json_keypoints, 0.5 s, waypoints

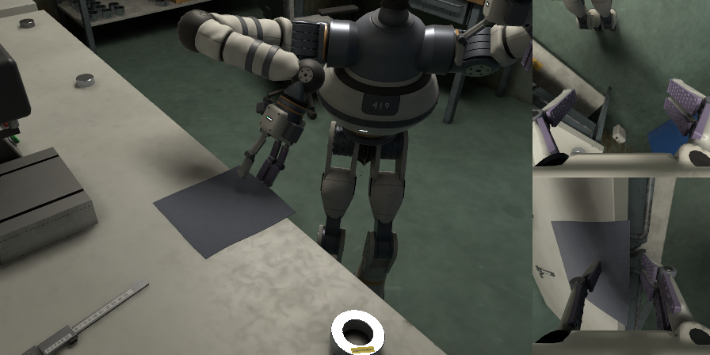R 392 -278 17, 41 -41 -82, -57 58 -58, 60. L 259 180 234, 0 0 -100, 0 100 0, 120. Camera 1208 -150 642, -79 -10 -61, -13 99 1
{"right": {"points": [343.4, -228.6, 115.2, 414.9, -301.3, 40.3, 369.3, -254.8, -5.8]}, "left": {"points": [259.0, 180.3, 354.4, 259.1, 250.2, 234.4, 259.2, 110.2, 234.5]}}

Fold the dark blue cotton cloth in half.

{"right": {"points": [361.5, -247.4, 123.8, 432.8, -319.5, 48.3, 386.9, -272.9, 2.6]}, "left": {"points": [258.9, 180.5, 354.1, 259.0, 250.4, 234.0, 259.1, 110.4, 234.1]}}
